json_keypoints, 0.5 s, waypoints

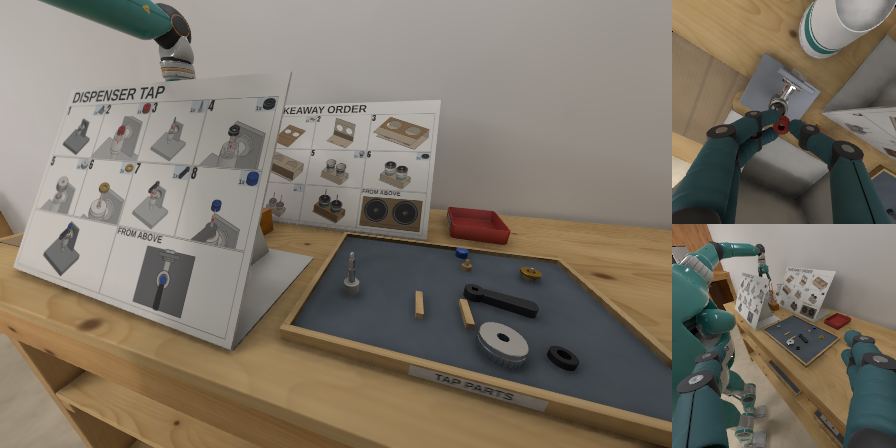R 334 -249 1169, 11 95 -29, 99 -13 -3, 126, tips 0 -75 146, 12 74 147, -12 74 147. L 300 693 1013, 0 -1 -100, 87 -50 0, 9, tips 0 13 145, 12 -13 146, -12 -14 147. Base. Head 48 22. Camera 170 69 1062, 62 69 -37, 74 -67 0
{"right": {"points": [321.0, -363.4, 1204.0, 262.1, -240.0, 1171.7, 406.9, -258.5, 1167.3], "thumb": [0.0, -74.9, 145.6], "index": [11.5, 73.6, 146.7], "middle": [-11.5, 73.6, 146.7]}, "left": {"points": [300.3, 694.1, 1132.6, 312.9, 686.1, 1012.6, 287.3, 700.7, 1012.5], "thumb": [0.0, 13.4, 145.0], "index": [11.5, -12.5, 146.3], "middle": [-11.5, -13.7, 146.7]}, "base": [0.0, 0.0, 0.000], "head": [0.836, 0.382]}

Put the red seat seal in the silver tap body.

{"right": {"points": [321.0, -363.6, 1203.9, 262.0, -240.2, 1171.7, 406.8, -258.6, 1167.2]}, "left": {"points": [300.4, 694.3, 1125.8, 308.8, 688.6, 1005.8, 291.4, 698.5, 1005.8], "thumb": [0.0, 8.4, 143.0], "index": [11.5, -8.5, 145.3], "middle": [-11.5, -7.3, 144.5]}, "base": [-0.1, 0.2, 0.000]}
